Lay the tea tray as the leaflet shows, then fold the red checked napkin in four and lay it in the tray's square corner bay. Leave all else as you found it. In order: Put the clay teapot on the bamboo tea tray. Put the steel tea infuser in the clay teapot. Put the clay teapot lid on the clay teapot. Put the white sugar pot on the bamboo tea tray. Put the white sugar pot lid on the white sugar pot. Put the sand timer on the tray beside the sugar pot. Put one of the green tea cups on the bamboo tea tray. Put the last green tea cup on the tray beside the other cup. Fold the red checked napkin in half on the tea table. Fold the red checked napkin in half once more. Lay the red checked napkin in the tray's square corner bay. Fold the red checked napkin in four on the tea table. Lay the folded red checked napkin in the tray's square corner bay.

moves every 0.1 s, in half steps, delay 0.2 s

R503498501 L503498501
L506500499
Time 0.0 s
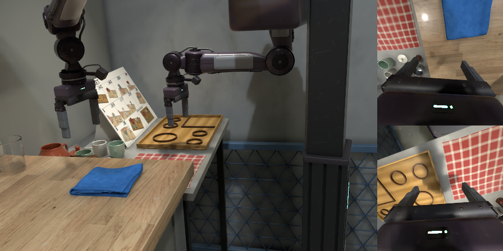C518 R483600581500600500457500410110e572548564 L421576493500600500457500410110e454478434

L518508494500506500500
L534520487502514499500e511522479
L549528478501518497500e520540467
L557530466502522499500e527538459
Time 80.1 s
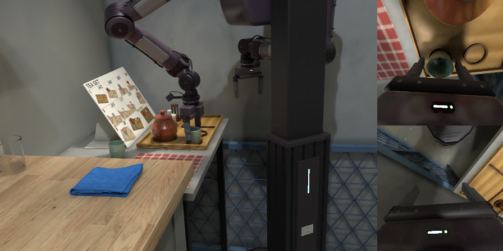C518 R561600663500600500407500464110e613548589 L496621597500600500545500590077e443507563

L471418492499488502500
L442430484500480500500
L415452476500476500500
L400470472500472500500
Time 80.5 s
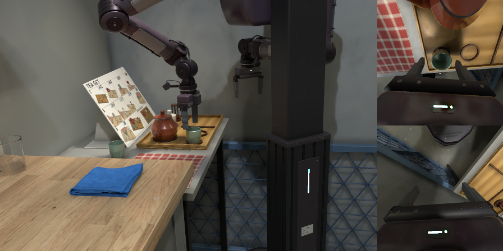C518 R561600663500600500407500464110e613548589 L492608596500600500540500591077e439500558

L398482471500472500500
L399490469500472500500
L399498469500472500500
L399506467499474502500
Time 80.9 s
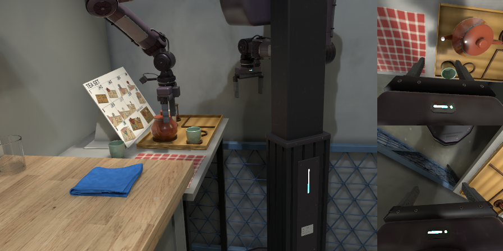C518 R560600663500600500407500464110e613548589 L471600590500600500521500598077e435488541

L399512469499474502500
L401520470500472500500
L402528470500472500500
L413530477500476500500
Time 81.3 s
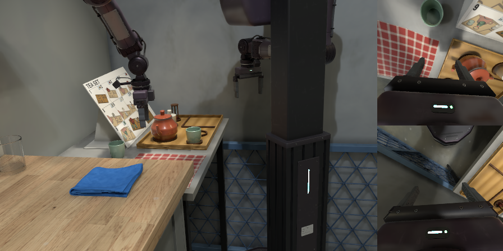C518 R561600663500600500407500464110e613548589 L448602583500600500501500600077e435481530

L426528483499480502500
L447520489501484502500
L469510493502490501500
L489504495
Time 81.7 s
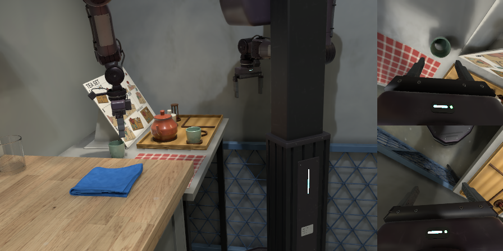C518 R560600663500600500407500464110e613548589 L428608578500600499482501598077e436482530

hold
L502498499499500502500
hold
hold
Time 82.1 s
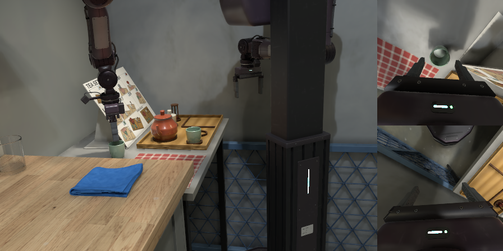C518 R560600663500600500407500464110e613548589 L424610577500600500477500597077e436482531

L502512501
L502528499e497518524
L502544499e497524532
L502552501
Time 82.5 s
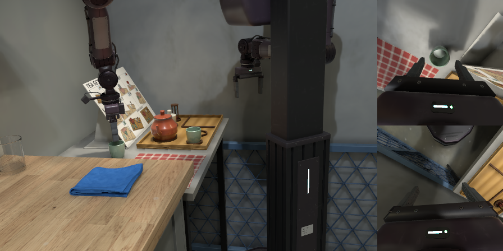C518 R560600663500600500407500464110e613548589 L424611577500600500477500597077e435483532

L502542499
L503526497
L502510499
hold
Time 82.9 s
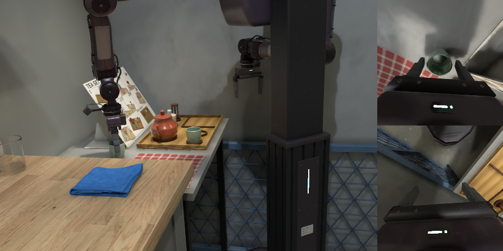C518 R560600663500600500407500464110e613548589 L424622577500600500477500597077e435489538

hold
L502498499500500500460
L502498499500500500460
L502498499500500500460
hold
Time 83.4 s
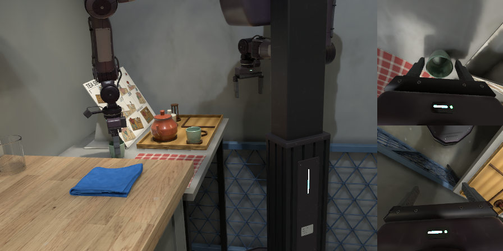C518 R561600663500600500407500464110e613548589 L424623577500600500477500597077e435490539

L502498499500500500460
L502498499500500500490
L502488499500500500490
L504470499500500500490
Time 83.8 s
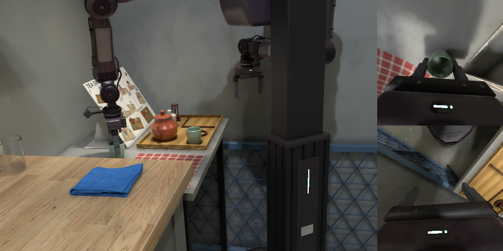C518 R560600663500600500407500464110e613548589 L424623577500600500477500597059e435490539

L517448505
L540426512
L562418518
L574424523
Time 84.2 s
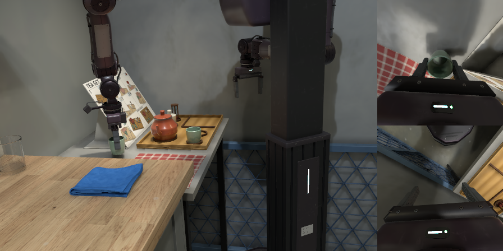C518 R560600663500600500407500464110e613548589 L425617578500600500477500597058e435486535

L584436528
L589444532
L592452536
L594460541
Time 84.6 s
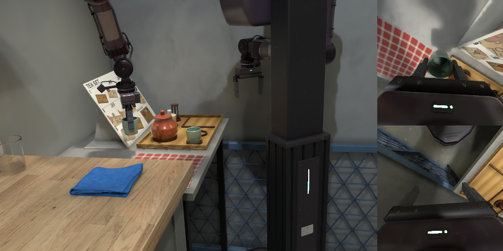C518 R561600663500600500407500464110e613548589 L441601583500600500477500597058e436480529

L598472542
L599482547e493530569
L598494551e498538587
L595506552e506546595
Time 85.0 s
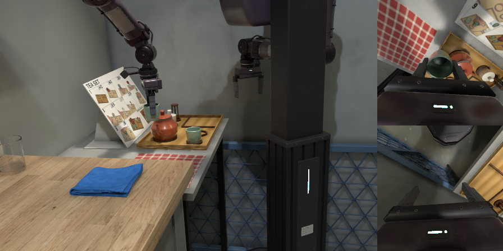C518 R560600663500600500407500464110e613548589 L461592592500600500477500597058e435483535

L593518552e515550600
L590528555
L584538555
L578548554
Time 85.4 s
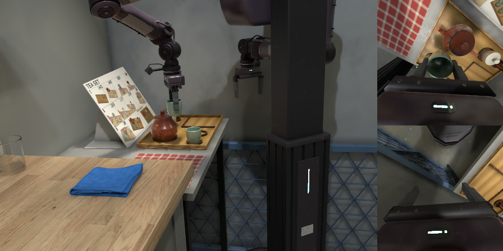C518 R560600663500600500407500464110e613548589 L482594604500600500477500597058e436492555

L569554551
L558554544
L545544533
L529530523
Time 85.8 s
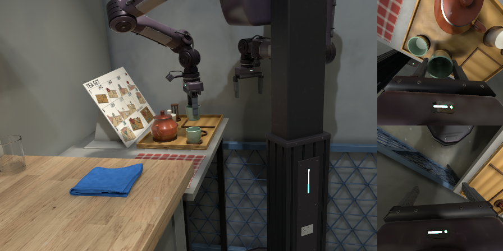C518 R561600663500600500407500464110e613548589 L499604616500600499477501597058e445504575

L513516512
L506506502
hold
hold
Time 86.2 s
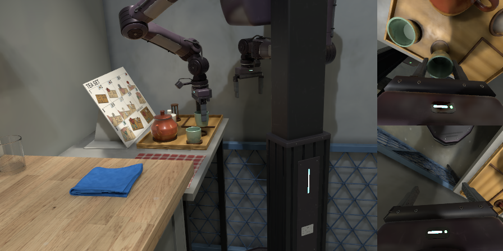C518 R561600663500600500407500464110e613548589 L505612622500600500477500597058e452510581

hold
hold
hold
L498498499
hold
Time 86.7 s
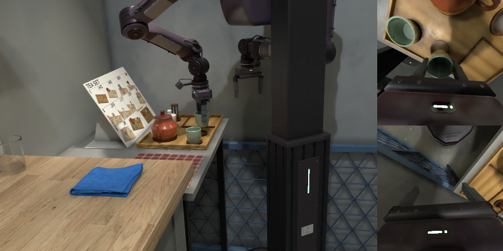C518 R561600663500600500407500464110e613548589 L506612622500600500477500597058e452510581

hold
hold
L493508494
R501500496500500500494 L486520492
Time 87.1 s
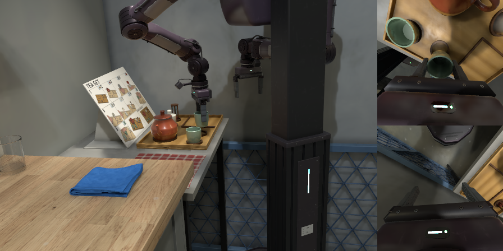C518 R561600663500600500407500464110e613548589 L505612622500600500477500597058e452510581

R503498488500494500500 L486528492
R504498478500486500479 L491528493
R507498462500478500500 L497526495
R509500446500470500462 L503522497500500500520
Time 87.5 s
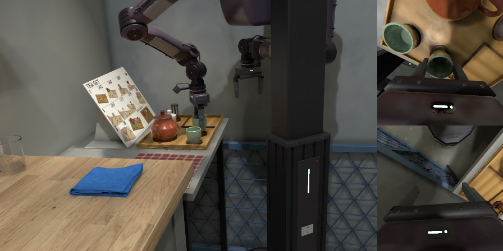C518 R561600662500600500408500461110e614548588 L502617621500600500477500597058e452511580

R511500441500466500500 L502510499
R511500441500464500468 L502498501
R511498441500464500500 L502486501
R509498440500466500480 L502470501502500501510e493484504
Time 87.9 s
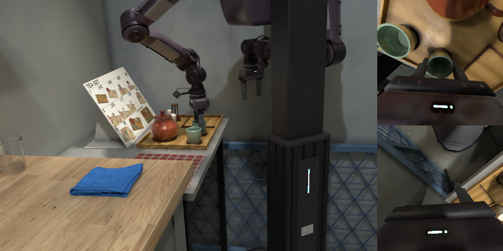C518 R563600650500600500420500441067e619547581 L502621620500600500477500597058e453513579

R509500440500466500500 L501446498e484474504
R508500442499464502486 L501428498500498500460
R509498446500468500500 L501428498500496500460
R507498452500474500496 L501438498499494502460
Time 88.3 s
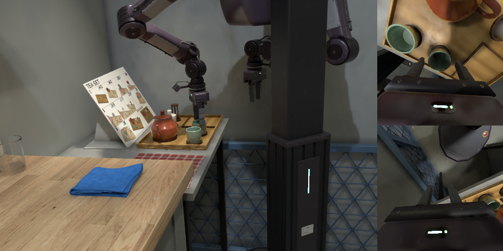C518 R564600637500600500439500421033e627545573 L502612621500600501477499597078e450509580

R507500469500482500500 L502456499498494501462
R504500480498488499500 L502474501
L501488498
R501500496
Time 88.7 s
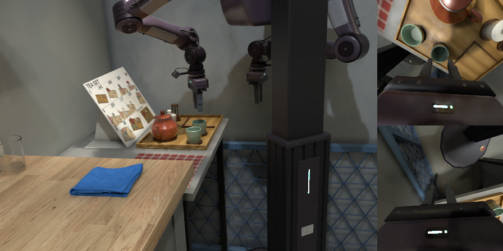C518 R565600629500600501453501412025e633542569 L502601621500600500473500596038e448505579

hold
hold
hold
hold
hold
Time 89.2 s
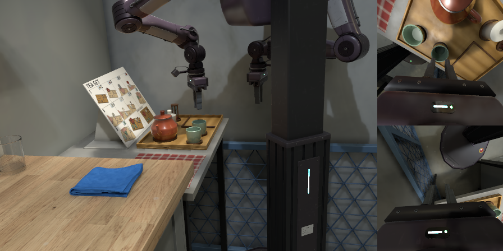C518 R565600628500600500455500411025e633542569 L502600621500600500473500596023e447504579

B500500501
B500501505
B499501513
R501498498 B498502522
B498503532
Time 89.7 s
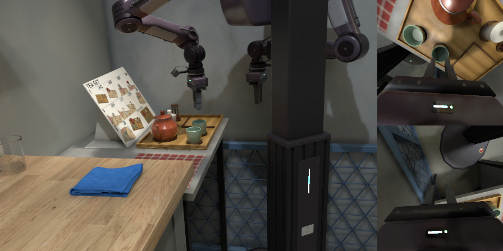C518 R565600628500600500456500410025e633542569 L501600620500600500472500596023e447504579

B497504540
B496505548
B495505555
B495506561
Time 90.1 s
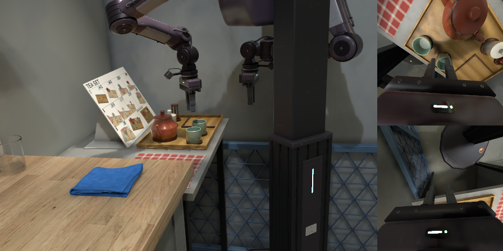C518 R556600626500600500466500406025e631542574 L494600611500600500462500592023e444504566

B495506567
B495507571
B494507575
B494507578
